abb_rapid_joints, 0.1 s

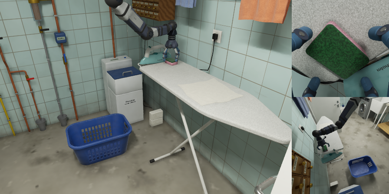R joints -16 41 60 0 -101 -79, 494 145 925, 0 0 -100, -8 100 0, 112, tips 0 -64 147, 64 0 146, 0 64 146, -64 0 146. Torso joints 629. Base. Camera -441 -1259 1466, 39 79 -47, 89 -46 -2
MoveAbsJ [-16.4,40.6,60.0,0.4,-100.6,-78.7], vmax, fine, tool0;
g_MoveTo 112.2;
Set_thumb [0.0,-64.0,146.6];
Set_index [64.1,0.0,146.5];
Set_middle [0.1,64.1,146.5];
Set_ring [-64.1,0.0,146.5];
Set_torso [628.6];
Set_base [0.0,0.0,0.0];

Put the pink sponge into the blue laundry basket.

MoveAbsJ [-16.4,39.9,57.6,0.6,-97.5,-79.7], vmax, fine, tool0;
g_MoveTo 112.5;
Set_thumb [0.0,-64.4,146.2];
Set_index [64.2,0.0,146.4];
Set_middle [0.1,64.2,146.4];
Set_ring [-64.2,0.0,146.4];
